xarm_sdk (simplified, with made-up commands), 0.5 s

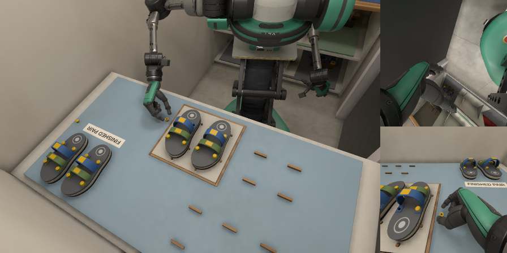R 445 -375 886, 33 52 -79, 86 -51 2, 13, tips 15 27 125, 15 66 126, 7 43 74, -10 40 66, -21 39 60. L 12 275 653, -77 -19 -61, -25 -78 57, 96, tips 15 12 123, 21 -106 124, 4 -106 125, -13 -107 122, -28 -104 102. Base. Camera 969 -100 1596, -55 -19 -81, -18 98 -10
right.set_servo_cartesian([444.9, -374.6, 885.8, 178.2, -38.1, 60.3])
right.set_gripper_position(115)
right.move_thumb(14.8, 26.8, 124.9)
right.move_index(15.2, 66.1, 125.8)
right.move_middle(6.6, 43.3, 74.4)
right.move_ring(-9.5, 40.3, 65.6)
right.move_little(-21.0, 39.1, 59.6)
left.set_servo_cartesian([11.6, 275.1, 652.6, 137.2, 33.6, -45.1])
left.set_gripper_position(850)
left.move_thumb(15.1, 12.0, 123.1)
left.move_index(21.1, -105.7, 124.2)
left.move_middle(4.0, -106.2, 125.3)
left.move_ring(-12.5, -106.9, 121.5)
left.move_little(-28.1, -104.4, 102.2)
base.move(0.0, 0.0, 0.0)

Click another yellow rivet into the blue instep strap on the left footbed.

right.set_servo_cartesian([445.0, -373.2, 885.9, 178.2, -38.1, 60.3])
right.set_gripper_position(116)
right.move_thumb(14.8, 26.5, 124.9)
right.move_index(14.4, 66.4, 126.3)
right.move_middle(6.6, 43.2, 74.4)
right.move_ring(-9.5, 40.3, 65.7)
right.move_little(-20.6, 39.2, 59.3)
left.set_servo_cartesian([11.5, 275.1, 652.6, 137.2, 33.6, -45.1])
base.move(-0.1, 0.1, 0.0)
